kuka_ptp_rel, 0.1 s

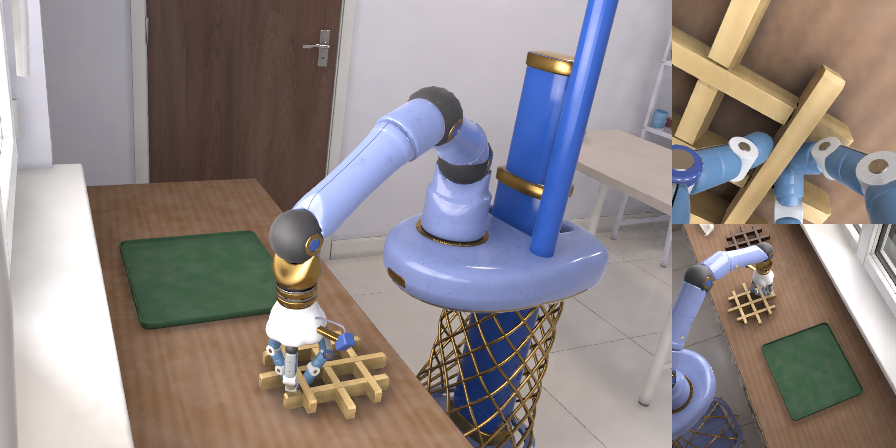R joints -37 59 -21 64 21 65 23, 574 260 807, -9 -1 -100, 99 -14 -9, 7, tips 0 -16 146, 6 7 143, -6 7 143. Torso joints 480. Base. Camera 998 979 1436, -50 -77 -40, -86 51 10

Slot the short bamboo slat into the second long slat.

PTP_REL {A1 -0.05, A2 -0.19, A3 0.00, A4 0.42, A5 -0.01, A6 -0.22, A7 -0.08}
GRIP(0.0)
